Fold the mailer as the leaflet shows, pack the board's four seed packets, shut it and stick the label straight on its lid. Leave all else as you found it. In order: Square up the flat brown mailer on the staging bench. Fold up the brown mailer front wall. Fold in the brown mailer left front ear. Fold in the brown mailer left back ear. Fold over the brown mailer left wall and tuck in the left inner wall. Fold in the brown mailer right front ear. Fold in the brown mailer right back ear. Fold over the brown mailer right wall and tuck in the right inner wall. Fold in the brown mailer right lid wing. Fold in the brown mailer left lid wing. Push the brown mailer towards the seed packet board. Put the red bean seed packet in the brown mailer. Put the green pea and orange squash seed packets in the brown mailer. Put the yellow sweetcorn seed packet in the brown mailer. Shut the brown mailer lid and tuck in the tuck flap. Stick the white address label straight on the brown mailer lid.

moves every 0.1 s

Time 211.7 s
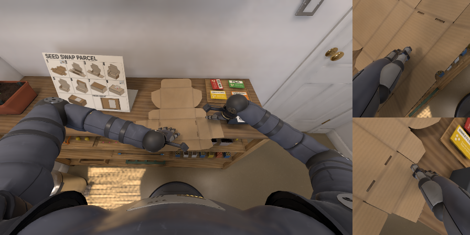C556 R556642323499590457502543590028t555604574i526641601m504654601r483644598l460623585e618597271 L494648305495598481476481405029t555396574i527357597m504348604r482355598l460377585e412577305 E500556

R502501491m500498502 Lm500500498
R502501494m500499501 Lm500500497
R501501497m500498502 Lm500499496
Rm500497503 Lm500498496
Lm500500497
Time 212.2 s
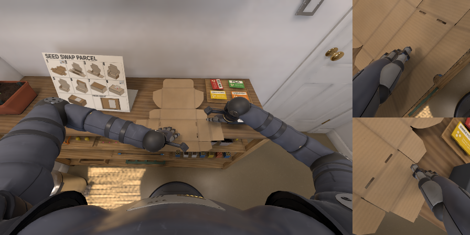C556 R557642321499590457502543590028t555604574i526641601m504654601r483644598l460623585e619597269 L494649304495598480476480405029t555396574i527357597m504346600r482355598l460377585e412577305 E500556

Rm500497503
hold
Lm500500501
R500500500 L500499500m500501503
Re501500503 Lm500500503e500501501
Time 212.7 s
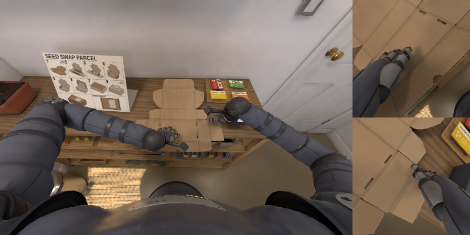C556 R557642321499590457502543590027t555604574i526641601m504652603r483644598l460623585e619597269 L494648304495598480476479405029t555396574i527357597m504346599r482355598l460377585e412577305 E500556

Re502503504 L500499500m500501503e500503502
Re501508504 Le499506502
Re500512505 Lm500501503e499508502
Re500513506 Le499508503
Re500513506 Le499508503
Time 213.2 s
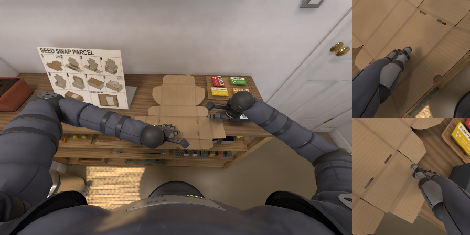C556 R557634321499590457502543590027t555604574i526641601m504652603r483644598l460623585e620593271 L494640304495598480476480405030t555396574i527357597m504346602r482355598l460377585e412572307 E500556

Re500513506 Lm500503503e499508503
Rm500499501e500511505 L500501500m500504505e500507502
Re499509504 Lm500503503e500505502
R500501500 Lm500502502
Lm500503503
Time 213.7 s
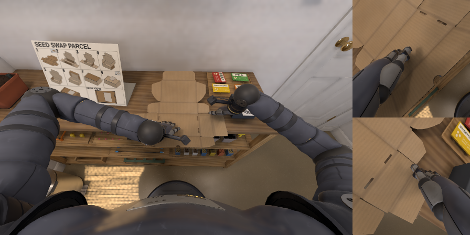C556 R557628321499590457502543590027t555604574i526641601m504652603r483644598l460623585e620593273 L494634304495598480476480405029t555396574i527357597m504347602r482355598l460377585e411569308 E500556

Lm500501500
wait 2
Lm500502502
R500499500 Lm500501501
R499490502499500500500 L501499500
R499480506 L501496500
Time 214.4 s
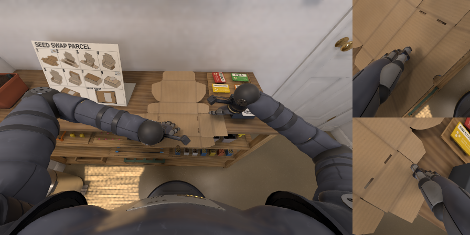C556 R557626321499590456502544590027t555604574i526641601m504652603r483644598l460623585e620592274 L494634304495598480476479405030t555396574i527357597m504346600r482355598l460377585e411569308 E500556

R500477509501498501500m500501499 L501495500
R502480511502495502500 L502495500m500500501
R506485515504491504500m500502499 L503497499501500500500
R509490518505488505500m500501499 L503500499503500499500
R510493518506487506500 L504503498503500499500
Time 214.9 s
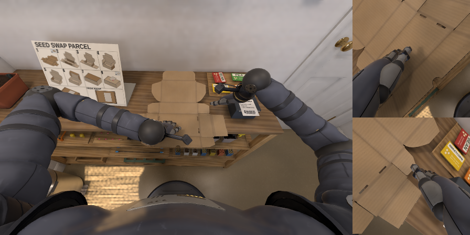C556 R559617328500592461489539591028t555604574i526641601m504654601r483644598l460623585e621588276 L495632304496598481476481405029t555396574i527357597m504347602r482355598l460377585e412569308 E500556

R510494519507487506500 L504504498503500499500
R510494518506487506500m500499500 L503504498503500499500
R510493518506487506500m500499500 L503503498504501499500
R510493519507487506500m500503496 L503503499504501499500
R510494519507487506500m500505494 L503503499503500500500
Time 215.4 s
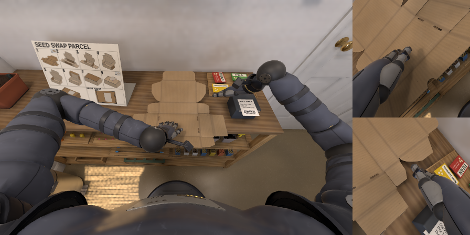C556 R564613339497596472462525589025t555604574i526641601m504648609r483644598l460623585e625586273 L497634303497599488475488404029t555396574i527357597m504347602r482355598l460377585e415572308 E500556

R511494519506487506500 L504503499503500500500
R511493519506487506500 L504503499503500499500
R510493520507487506500 L503503499503500499500
R509494520506488506500m500499500 L503503498503500499500
R503498521504489507500m500503496 L503503498504500499500
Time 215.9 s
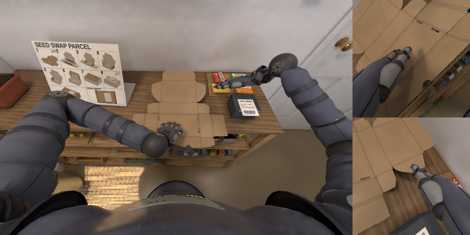C556 R570610350492598482439510579026t555604574i526641601m504650607r483644598l460623585e624585274 L499636303499600493475493403029t555396574i527357597m504347602r482355598l460377585e417575309 E500556

R496502524502491507500 L504504498504501499500
R493505526501492506500 L504504498503501499500
R493506527500492506500 L503503499503500499500
R493505527500492506500 L503503499503500499500
R493504527501492506500 L503503498503500499500
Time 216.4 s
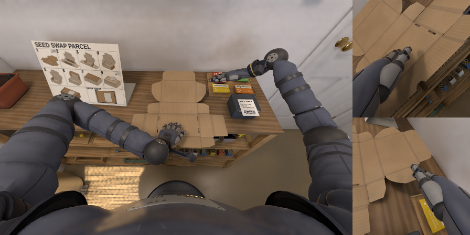C556 R567612364483597481426500567026t555604574i526641600m504650606r483644598l460623585e614587286 L501638302500600500474500403029t555396574i527357597m504347602r482355598l460377585e420578309 E500556

R493505526501492506500 L503503498503500499500
R493505526501492506500 L503503498503500499500
R493506526501492506500 L503503499503501500500e507503503
R492507526501493506500 L503503499504501500500
R491511521500494505500 L504503498504500499500
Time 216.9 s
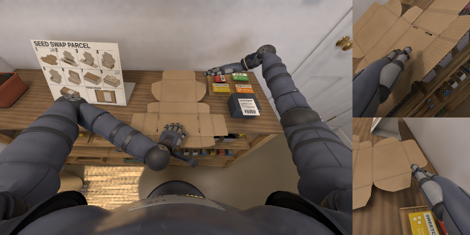C556 R562614379474594479417489555026t555604574i526641600m504650606r483644598l460623585e599582300 L503638302501600506474507404029t555396574i527357597m504347602r482355598l460377585e423579309 E500556

R491515516500495503500 L503503498503500499500
R491521510500497502500 L502504498
R491524507500498501500 L502505499501500500500
R488521505 L502506499501500500500
R483515505500500500500 L502506500
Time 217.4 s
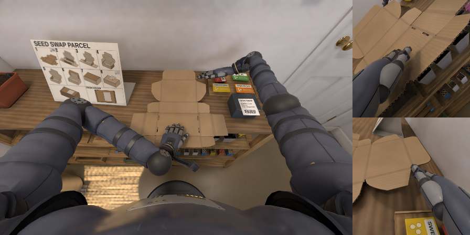C556 R556624384471593476415486550026t555604574i526641600m504650606r483644598l460623585e586577309 L504641301502599510474510404029t555396574i527357597m504347602r482355598l460377585e425582309 E500556

R478510504500500500500 L501505500
R475505504 L501506499
R483502503
hold
Lm501503503
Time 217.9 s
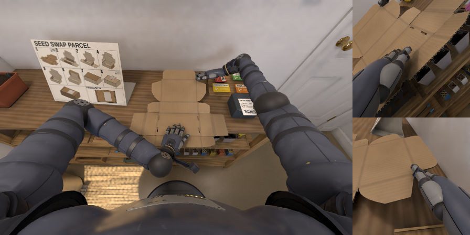C556 R547627386471593476414486550026t555604574i526641600m504650606r483644598l460623585e580577311 L505642301503599511474512404031t555396574i527356597m504344599r482355597l460377585e426583309 E500556

Lm501503504
L500502500m502504504
Lm502504505
Lm502505505
Lm502505506
hold
Lm502505506
Lm502506507
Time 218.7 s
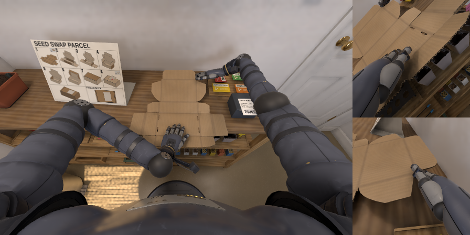C556 R548627386471593477415486550026t555604574i526641600m504650606r483644598l460623585e580577311 L505642302503599512474512404030t555396574i527356597m504345600r482355597l460377585e426583309 E500556

R500501501
hold
Lm502507507
hold
Lm503507508
L500503499
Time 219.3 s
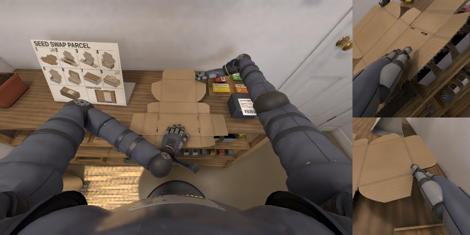C556 R548628386471593476415486550026t555604574i526641600m504650606r483644598l460623585e579577311 L505642302503599512474512404030t555396574i527356597m504346601r482355597l460377585e426583308 E500556

L500505499
L500507499m503508508e499498500
L500508499m503508508
L500508500m503508509
Lm503509510
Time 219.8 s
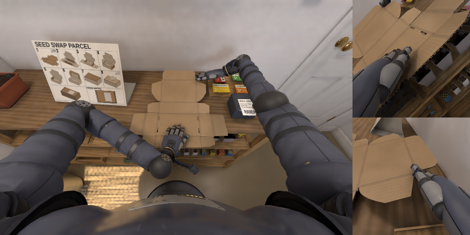C556 R548628386471593477415486550026t555604574i526641600m504650606r483644598l460623585e579577311 L505644302503599514475514404031t555396574i527356596m504344599r482354596l460377585e427584309 E500556

hold
Lm503511511
Li500501502m503511512
L500506499495501501500m503512512r501502502
Lm503512513
Lm503513513
hold
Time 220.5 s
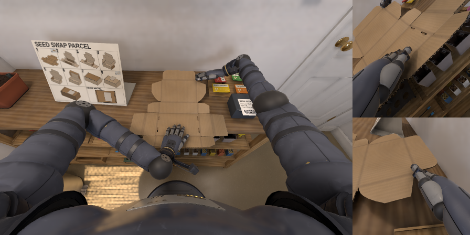C556 R548628386471593477415486550026t555604574i526641600m504650606r483644598l460623585e579577311 L505644302504599514475515404031t555396574i527356597m504345600r482355597l460377585e426584308 E500556

R501497500 Lm503513513r500502502
R501489497500498501500 L499506499m503513514r500502503
R501484494500497501500 Lm503514514
R501482494500497500500 Li500501500
R501482494500497500500i501503496
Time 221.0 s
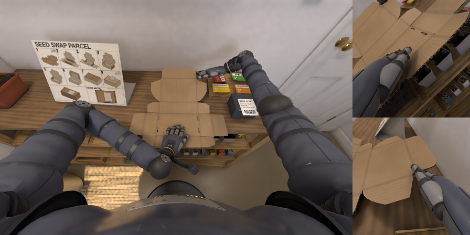C556 R548622384472593476413486547026t555604574i526641600m504650606r483644598l460623585e583579309 L505644302504599515475515404030t555396574i527357597m504345601r482355598l460377585e426584308 E500556

R501481494500497501500 Li500501500r500501501
R501482493500496501500 Li500500498m502514513
R501483492500496501500i501503495 Li500500498m502514513
R501483491500496501500i501504494e511498497 Li500499497
R502484491501496501500i501504494 Li500498496
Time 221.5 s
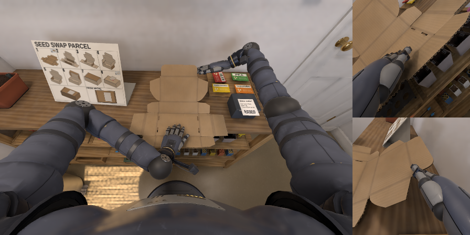C556 R548612380472593475410484541026t555604574i526641600m504650606r483644598l460623585e589579307 L505644302504599515475515405029t555396574i527358598m504346601r482356598l460377585e426584308 E500556

R502484490501495501500i501504494 Li500497495m503514514
R501485488501495500500i501503494 Li500497494
R501485488501495500500i501503494 Li500496493m503515514r501500500
R501485488501495501500i501503493 Li500496492
R502486487502494501500i501503493 Li501497495
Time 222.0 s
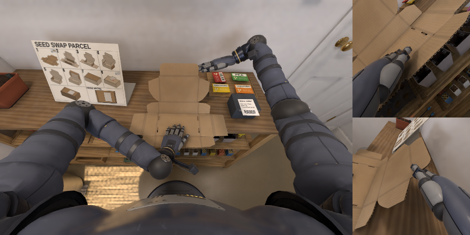C556 R549603373474593475407483532028t555604574i527644597m504650606r483644598l460623585e594580305 L505644302504599515475515405031t555396574i527354594m505346601r483355598l460377585e426584308 E500556

R502489484502494499500 Li501500500m502516515
R503492482502494499500i501504492 Li500503505
R503493482503494499500i501501498 Lr500501500
R504494482503494499500i501500500
R505496482503493499500i501499503
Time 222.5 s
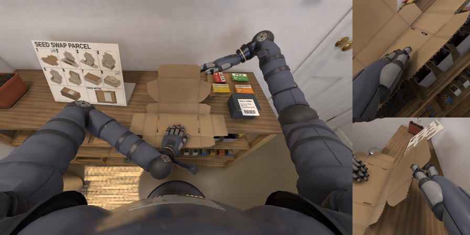C556 R551598363479595477404483520029t555604574i527647589m504650606r483644598l460623585e600582300 L505644302504599515475515405030t555396574i527356597m505346601r483356597l460377585e426584308 E500556

R507498482504494499500i501499503 Lm502517516r500502502
R508501482504494498500i501499503 Lr500501502
R509504483504494498500i501498503
R510506484504494498500i501498503 Lr499501502
R510507484505495498500i501498503 Lr499500500
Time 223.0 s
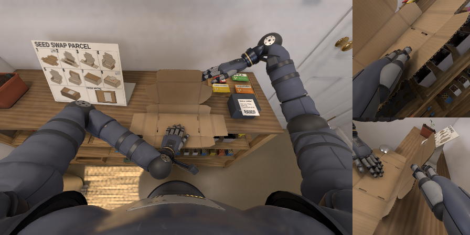C556 R555599354484597483401486508028t555604574i527646593m504650606r483644598l460623585e607586294 L505644302504599515475515405030t555396574i527356597m504346601r483356598l460377585e426584308 E500556

R509508484506496498500i501498503
R507510484506496498500i502498503 Lm502518516
R506511484507496498500i502498503
R504509487506498499500i502499501
R502505493i501498503
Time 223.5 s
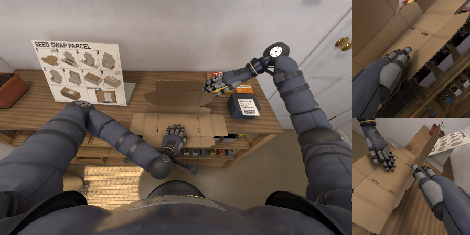C556 R559604346489599495401489501028t555604574i527644595m504650606r483644598l460623585e614590284 L505644302504599515474515405030t555396574i527356597m504346601r482355598l460377585e426584308 E500556

Lm502518516
R500501501500499500500
Ri501498503
hold
Lm502518517
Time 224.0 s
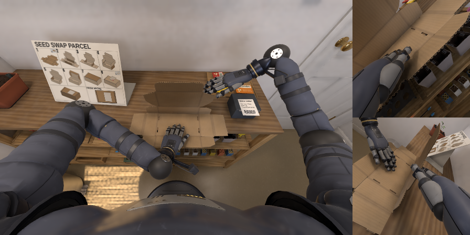C556 R559604345488599495401488501027t555604574i527643597m504650606r483644598l460623585e614590284 L505644302504599515474516405030t555396574i527356597m504346601r482356598l460377585e426584308 E500556

Ri501496504 Lr501500500
Ri502499501
Ri502500499
Lm503517516
hold
R500501500i501501498 Lm503518516
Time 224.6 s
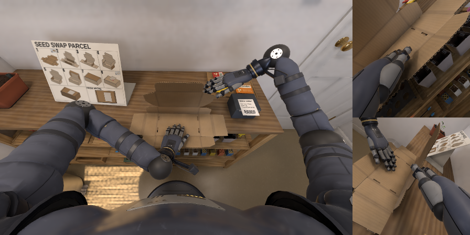C556 R559604345488599495401488501027t555604574i527642598m504650606r483644598l460623585e614590284 L505644302504599515474516405030t555396574i527356597m504346601r483355598l460377585e426584308 E500556

R501504497503499499500e507499494
R503508494506499498500i501501499
R502508494508500498500i501501499 Lm502518516
R499505496509501498500
R497505493509502498500i501499501
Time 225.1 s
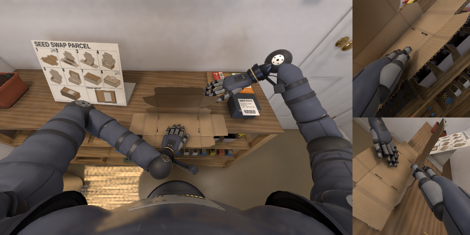C556 R559607343491599506400491500028t555604574i527644596m504650606r483644598l460623585e618590278 L505643302504599515475516405030t555396574i527356597m504346602r483355598l460377585e426584308 E500556

R497506488508502498500m500499500
R497507485505503498500i502499502m500503496 Lm502519516
R497507484503504498500i502498502m500504495
R496506485501504498500i502499502
R496506485501504498500 L499507498
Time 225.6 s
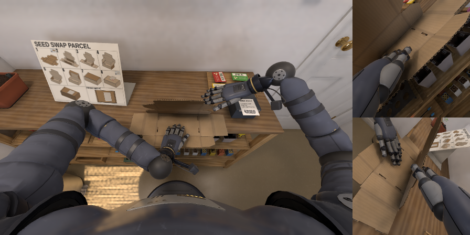C556 R558610336496599515400495506027t555604574i527643597m504650606r483644598l460623585e623592269 L505643302504599515475516405029t555396574i527356597m504347602r483355598l460377585e426584308 E500556

R496508485501504499500
R496508485501504499500i501499501
R496508486500503498500i501498502
R496508487499503498500 Lm503519517
R496509487498504499500i502500499
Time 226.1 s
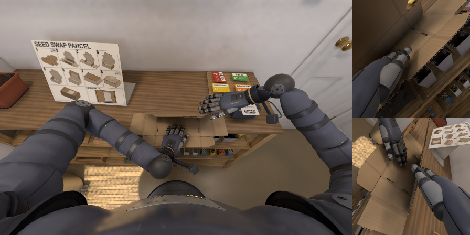C556 R556614327500599516401497514027t556604574i526642598m504650606r483644598l460623585e627592262 L505643302504599515475516405029t555396574i527356597m504347602r483355598l460377585e426584309 E500556

R496509487497504499500
R496510487497503499500
R495510487497503499500m500499500
R495510488497503499500i503500500m500503496
R495511488497503499500t497501500m500504495
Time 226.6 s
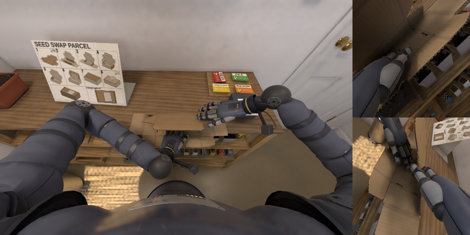C556 R553618320501599511402499521028t558603574i525644596m504648608r483644598l460623585e628592257 L505643302504599515475516405029t555396574i527356597m504347602r483355598l460377585e426584309 E500556

R495512489496504499500
R494513490494504499500t496502500i505498502
R494514490493504500500t495502499i506498502
R494515491492504500500t493503499i507498503
R495511494t494503499i507496506m502503496 Lm503518517
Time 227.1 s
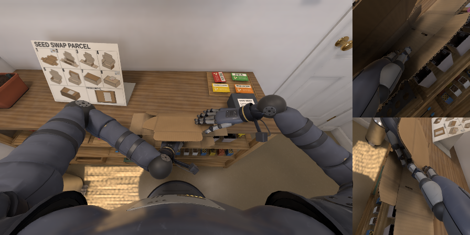C556 R551624314498600503405497530034t562600575i524646592m502652604r483644598l460623585e628594253 L505643302504599515475516404029t555396574i527356597m504347602r483355598l460377585e426584309 E500556

R497507498t490505499i508495506m503502497
R498505500498499497500t492504499m504502497 Lm503519517
Rt499501500i504498502m503502496 Lm503519517
Ri503497503m502502496
Rt502499500i502497504m502502495 Lm502517516
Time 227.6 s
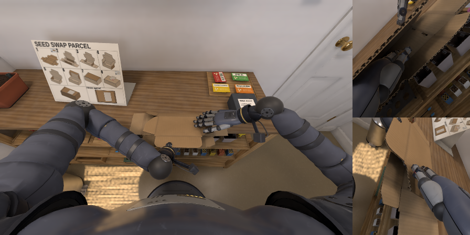C556 R550625314498600500405498531029t555604574i529644596m504653603r483644598l460623585e628594253 L505643302504599515475516405030t555396574i527356597m504347602r483355598l460377585e426584309 E500556

Lm503517515
Ri501497503
Ri501494506m499500500 Lm502518516
Ri501495505m499500502
Ri501496504
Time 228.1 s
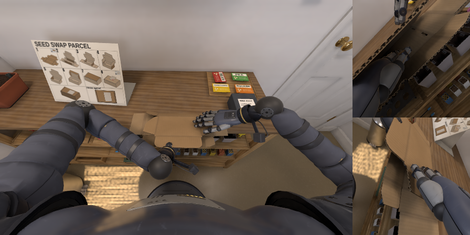C556 R550625313498600500405498530030t556604574i528644597m505654600r483644598l460623585e628594253 L505643302504599515475516405030t555396574i527356597m505346602r483355598l460377585e426584308 E500556

hold
R502502501i501497503
R504496505503497497500
R506489510506495496500i501496504 Lm502519516
R507486514507494497500i500496504
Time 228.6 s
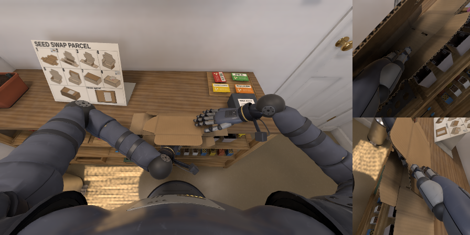C556 R551623315501600505404500527030t556604574i528643597m505654601r483644598l460623585e628593255 L505643302504599515475516405030t555396574i527356597m504347602r483355598l460377585e426584309 E500556

R507486516507494498500
R506487516505494499500i499497504
R505487517504495500500t502499501i499501499
R505489518504495501500i499503497
R505490519503495501500
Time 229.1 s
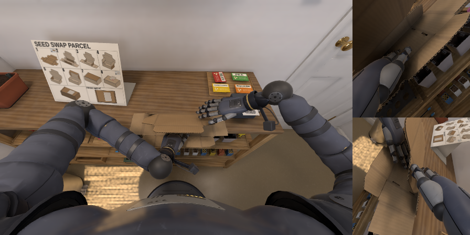C556 R555615324500599515401498516029t557603574i527641599m505654601r483644598l460623585e628592260 L505643302504599515475516405029t555396574i527356597m504347602r483355598l460377585e426584308 E500556

R505490519502495501500t499500500
R505490520501495501500i500501499
R506491520500495502500
R505492520499494502500
R505493520499494502500t500501500
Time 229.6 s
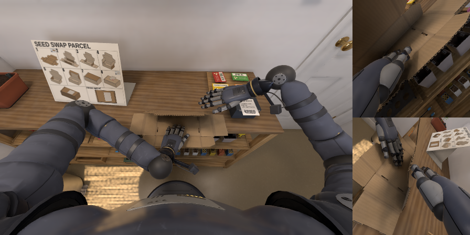C556 R557610335496599515400495506030t555604574i527643597m505654601r483644598l460623585e624591268 L505643302504599515474516405029t555396574i527356597m504347602r483355598l460377585e426584309 E500556

R505494521498495502500t499501500
R505494520495496502500
R504494517492497502500t501500500 Lm502518517
R502495512490497502500
R501495508490498502500
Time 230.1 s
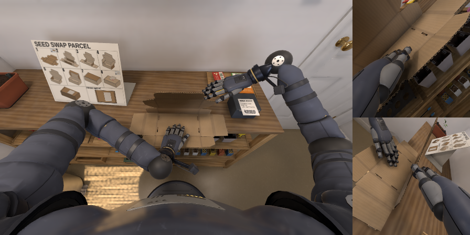C556 R559606343490599504400490499029t556604574i527643597m505654601r483644598l460623585e618590279 L505643302504599515474516405030t555396574i527356597m504346602r483355598l460377585e426584308 E500556

R498492510490500502500t501499500 Lm502518516
R496488515491502502500 Lm502517515
R494487519492503502500t499500500
R494489519492503502500 Lm503518516
R492491519493504502500t499500500
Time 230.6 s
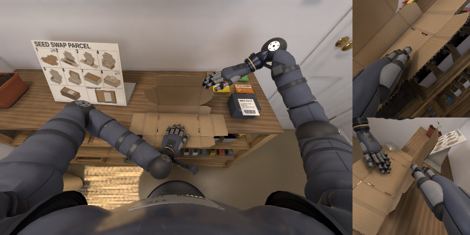C556 R557601350486598487401486504030t555604574i527643597m505654601r483644598l460623585e610586290 L505643302504599515474516405030t555396574i527356597m504346602r483355598l460377585e426584308 E500556

R491493518494505501500
R494496511496503501500
R498499504
Rt500501500 Lm502518516
hold
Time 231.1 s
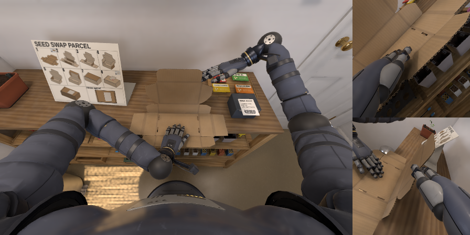C556 R554598355483597482402485509030t555604574i527643597m505654601r483644598l460623585e606584295 L505643302504599515475516405030t555396574i527356597m505347602r483355598l460377585e426584309 E500556

hold
hold
Rt501499500
hold
R501501502t500499500
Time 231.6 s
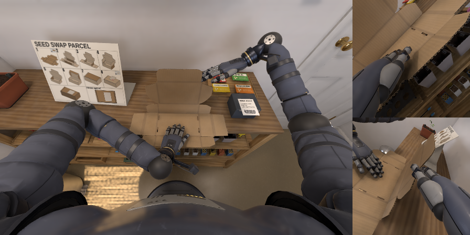C556 R555598355483597482402485509030t556604574i527644597m505654601r483644598l460623585e606584295 L505643302504599515475516405030t555396574i527356597m504347602r483355598l460377585e426584309 E500556

hold
hold
Rt499501500
hold
hold
R500497501t501500500e500497499 L499504498e498495500
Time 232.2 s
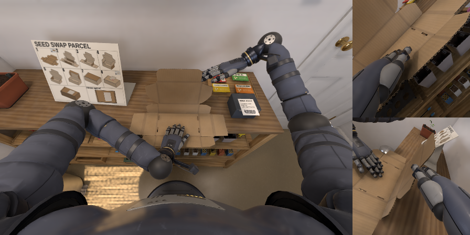C556 R555598355483597482402485509029t555604574i527643597m505654601r483644598l460623585e606584295 L505643302504599515475516405030t555396574i527356597m505347602r483355598l460377585e426584308 E500556

R500490501e500490499 L499497498e498488500
R500482501e500483500 L499488498e498481500
R500476500e500479501 L499480498m501515512e497478500
R500476499e500479500 L500478499m500513509e498478500
R499478499e500479500 L500478500m499500499e499478500
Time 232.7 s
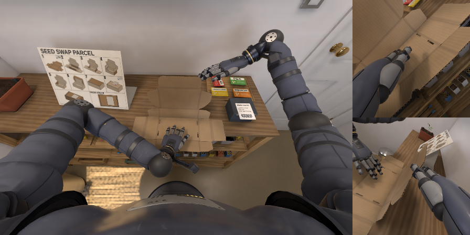C556 R555597355483597482402485509030t556604574i527643597m505654601r483644598l460623585e606584295 L505643301503599511474511404020t555396574i527356597m506366618r483355598l460377585e426584308 E500556

R500481500e500480499 L500480500m498489492e499478500
R500479500e500479499 L500479500m498486489e500478500
R500480500e501479499 L500480500m499489491e500479500
R500480500e501480499 L500480500m500491491e500480500
R500482500e500482499 L500482500e500481500
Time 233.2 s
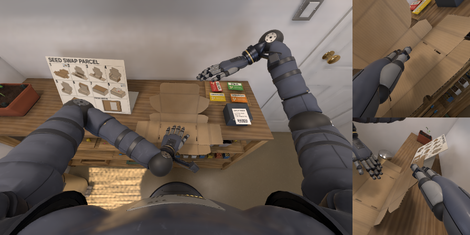C556 R555597355483597482402485510030t556604574i527643597m505654601r483644598l460623585e606584295 L505643301503599510474510404029t555396574i527356597m504348604r483355598l460377585e426584308 E500556

R500486500e500484498 L500486500e500483499
hold
hold
hold
hold
